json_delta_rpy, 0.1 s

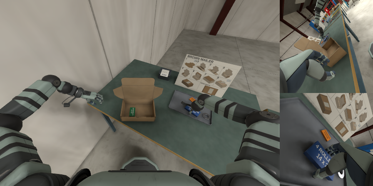R 514 -431 878, -4 -4 -100, 68 -73 0, 71, tips 12 -3 105, 17 81 105, 3 81 105, -10 82 102. L 483 286 1025, 1 -21 -98, -9 97 -21, 30, tips 13 -18 104, 18 -61 105, 4 -60 105, -11 -61 102. Base. Head 0 50. Camera 132 0 1556, 64 0 -77, 0 -100 0

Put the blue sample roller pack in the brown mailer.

{"right": {"index": {"index_x": 0.0, "index_y": -1.5, "index_z": 0.0}, "middle": {"middle_x": 0.0, "middle_y": -2.0, "middle_z": 0.5}, "ring": {"ring_x": 0.0, "ring_y": -1.5, "ring_z": 0.0}}, "left": {"grip": 0.38}}
